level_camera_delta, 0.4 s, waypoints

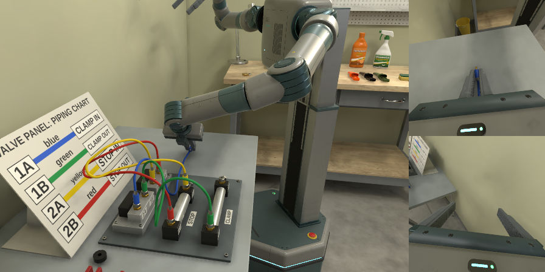R -115 66 1732, -68 64 -36, -57 -16 80, 128. L -51 519 1056, 13 73 67, 98 0 -19, 13. Base. Camera 549, 0 41 91, 100 0 0

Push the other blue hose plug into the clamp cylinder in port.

R500500500500500500500 L525392440452501510487 B500500500
